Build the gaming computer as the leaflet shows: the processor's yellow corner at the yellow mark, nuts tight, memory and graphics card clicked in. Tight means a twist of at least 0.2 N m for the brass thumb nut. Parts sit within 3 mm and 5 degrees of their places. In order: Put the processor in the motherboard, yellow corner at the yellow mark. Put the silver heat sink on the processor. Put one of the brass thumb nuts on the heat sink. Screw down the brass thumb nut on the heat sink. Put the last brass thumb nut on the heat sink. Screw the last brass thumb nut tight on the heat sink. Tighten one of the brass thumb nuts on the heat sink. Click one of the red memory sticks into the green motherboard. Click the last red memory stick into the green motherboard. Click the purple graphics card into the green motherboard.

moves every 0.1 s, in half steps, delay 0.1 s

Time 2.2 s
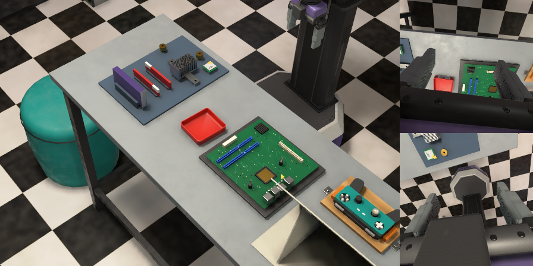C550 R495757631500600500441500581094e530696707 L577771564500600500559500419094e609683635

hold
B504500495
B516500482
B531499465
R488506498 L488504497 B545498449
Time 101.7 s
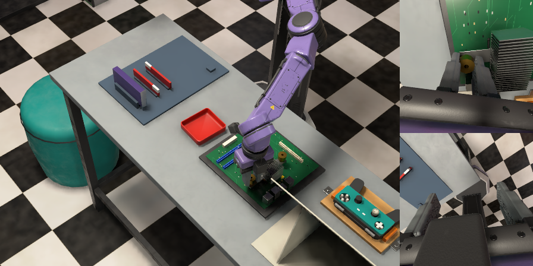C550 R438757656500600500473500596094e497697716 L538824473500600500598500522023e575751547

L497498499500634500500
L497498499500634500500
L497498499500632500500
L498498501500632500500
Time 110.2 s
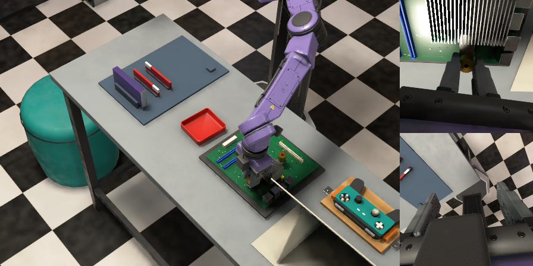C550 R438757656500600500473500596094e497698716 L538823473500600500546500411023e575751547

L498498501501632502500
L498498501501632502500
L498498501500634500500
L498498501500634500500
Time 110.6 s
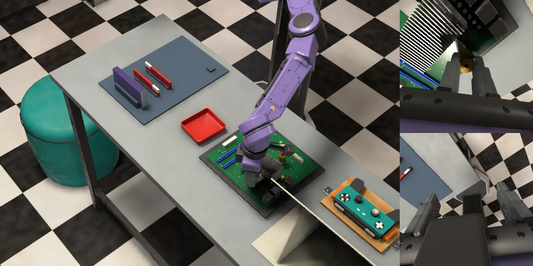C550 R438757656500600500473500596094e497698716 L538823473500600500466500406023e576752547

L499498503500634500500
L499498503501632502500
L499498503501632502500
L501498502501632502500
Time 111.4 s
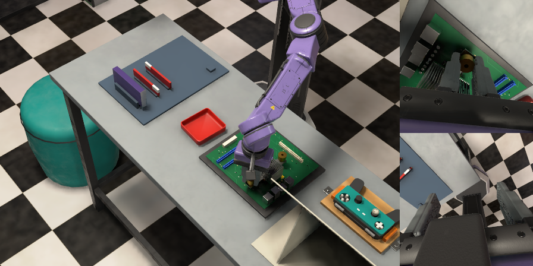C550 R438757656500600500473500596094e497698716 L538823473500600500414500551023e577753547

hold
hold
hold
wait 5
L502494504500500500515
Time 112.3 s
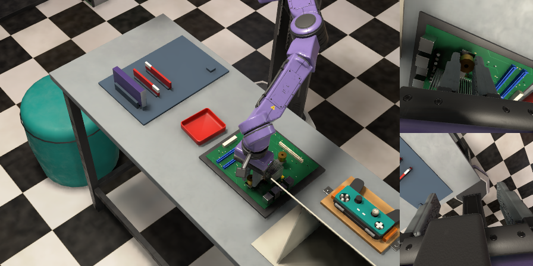C550 R438757656500600500473500596094e497698716 L538823473500600500420500559023e577753547

L502494504500500500509
hold
L501498502
L500502500500476500500
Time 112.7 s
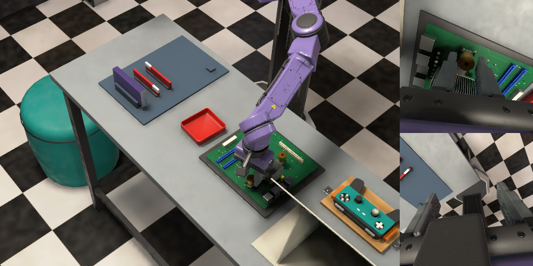C550 R438757656500600500473500596094e497698716 L539823474500600500420500559032e577753547

L499502498500434500500
L498500501500398500500
L498498501500380500500
L499498503500376500500
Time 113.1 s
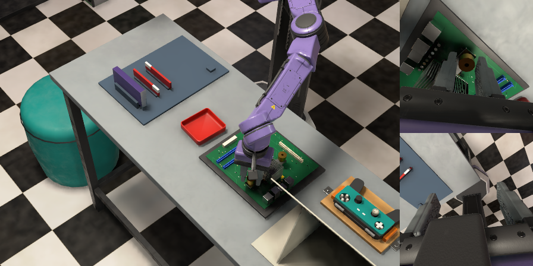C550 R438757656500600500473500596094e497698716 L538823474500600500401500511032e577752547

L500498500500376500500
L500500500500376500500
L500500500500376500500
L500500500500376500500e499502498
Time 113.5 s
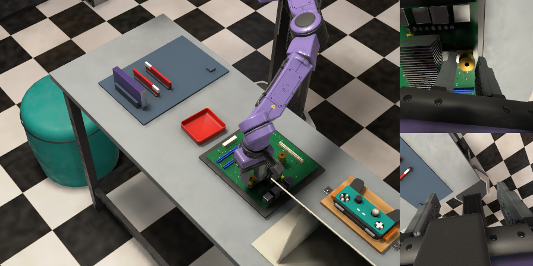C550 R438757656500600500473500596094e497698716 L538823474500600500416500445032e577752547

L498498501500376500500
L500500500500376500500
L500498500500376500500
L500500500500376500500
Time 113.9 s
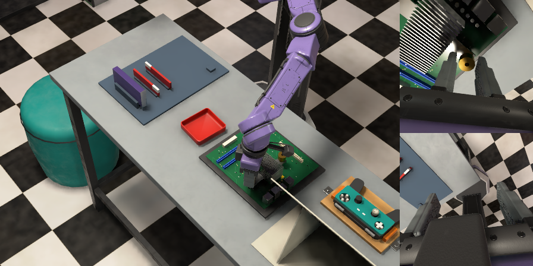C550 R438757656500600500473500596094e497698716 L538823474500600500479500402032e576752547

L500498500500376500500
Re500498500 L500500500500376500500e497502499
L502498499500376500500
L502500499500398500500
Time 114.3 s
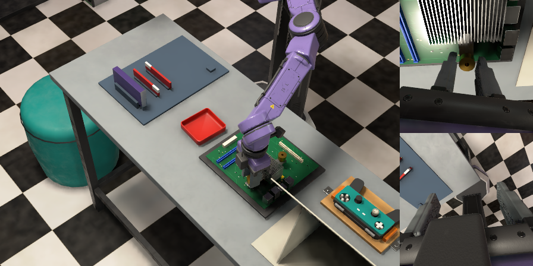C550 R438757656500600500473500596094e497698716 L538823473500600500554500416032e576751547

L500500500501440502500
hold
hold
hold
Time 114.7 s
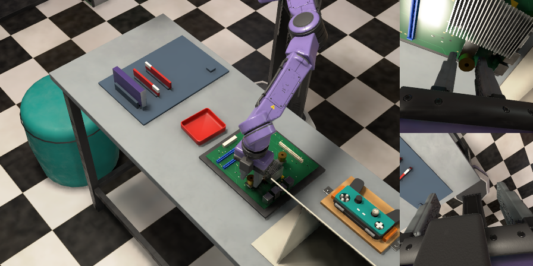C550 R438757656500600500473500596094e497698716 L538823473500600500581500441032e576752547

hold
hold
L500502500
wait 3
L498500501500500500487
hold
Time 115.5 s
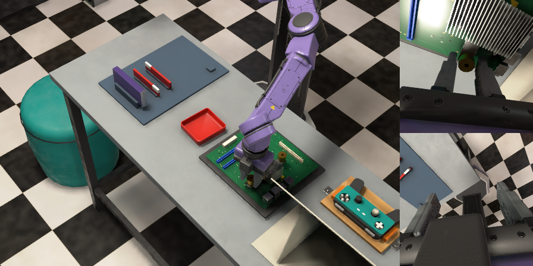C550 R438757656500600500473500596094e497698716 L538823473500600500580500441032e576752547

hold
hold
L498500501500506500500
L498500501500536500495
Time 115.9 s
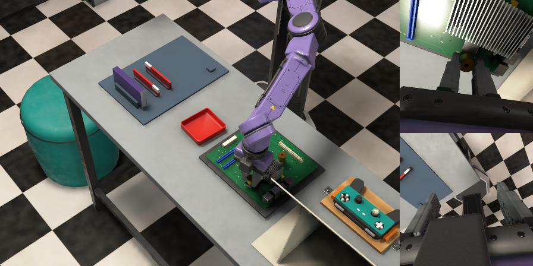C550 R438757656500600500473500596094e497698716 L538823473500600500580500441023e575752547

L498500501500570500500
L498500501500596500500
L498500501500602500500
L499500503500604500500
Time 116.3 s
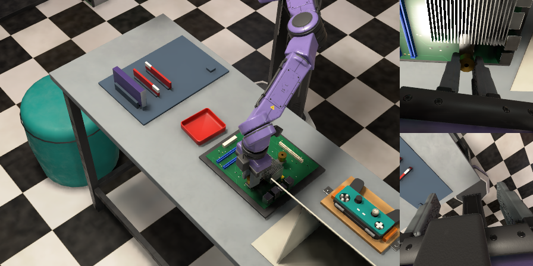C550 R438757656500600500473500596094e497698716 L538823473500600500548500412023e575752547

L499500503500604500500
L499498503500604500500
L499498503500598500500
L500498500500568500500
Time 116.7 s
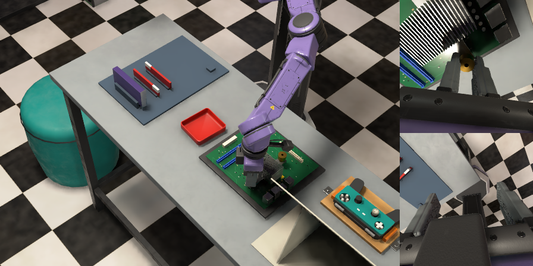C550 R438757656500600500473500596094e497698716 L538823473500600500485500401023e576752547

L500498500500534500500
hold
hold
hold
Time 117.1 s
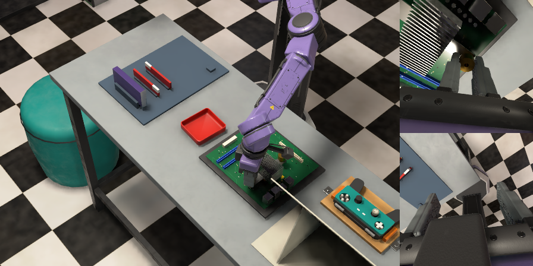C550 R438757656500600500473500596094e497698716 L538823474500600500465500406023e575752547

L500498500500544500500
L500498500498580501500
L500498500498576501500
L500498500500540500504
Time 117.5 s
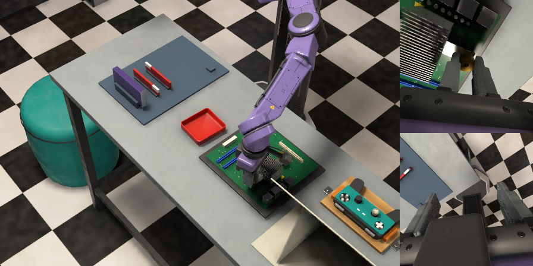C550 R438757656500600500473500596094e497698716 L538823474500600500439500421024e576752547

hold
hold
L500500500500502500504
hold
hold
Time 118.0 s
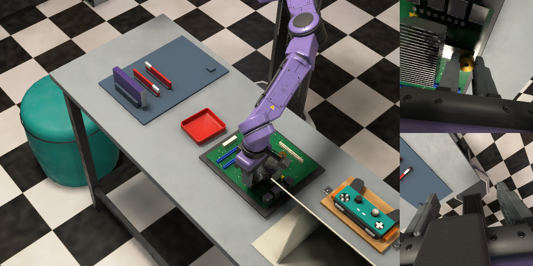C550 R438757656500600500473500596094e497698716 L538823474500600500431500427024e576752547

L500500500500500500514
L500500500500500500508
hold
hold
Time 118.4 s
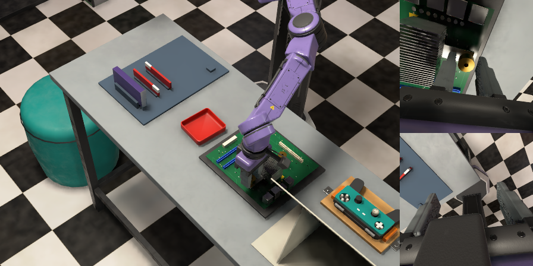C550 R438757656500600500473500596094e497698716 L538823474500600501431500427032e576752547

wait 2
L500476500
L503452503500498500500
L519430520500486500500
L541426539500470500500e595544514
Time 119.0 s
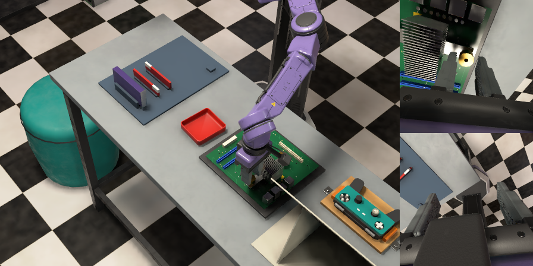C550 R438757656500600500473500596094e497698716 L539817474500600501433501426032e580752547

L560430553500452500500e607564526
L573440560500438500500e597570533
L582462565501430497500
L580486566501428497500
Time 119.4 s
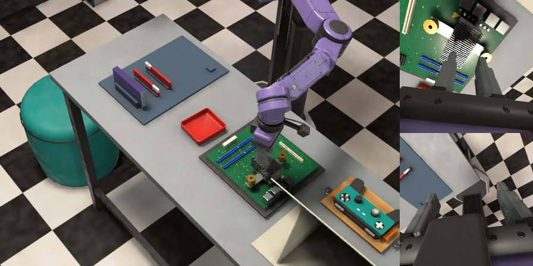C550 R438757656500600500473500596094e497698716 L549806483499600500457499410032e594762551

L568526558503432497500
L554556544502440499500
L531568528502458499500
L517558514502474499500
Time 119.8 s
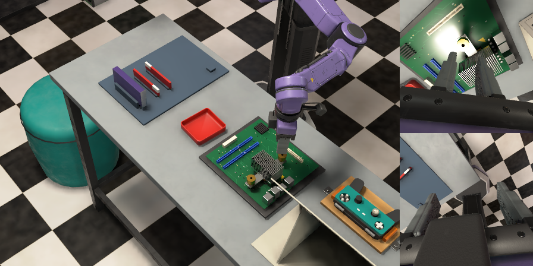C550 R438757656500600500473500596094e497698716 L560811493500600499497499400032e608771559

L504534505
hold
hold
hold
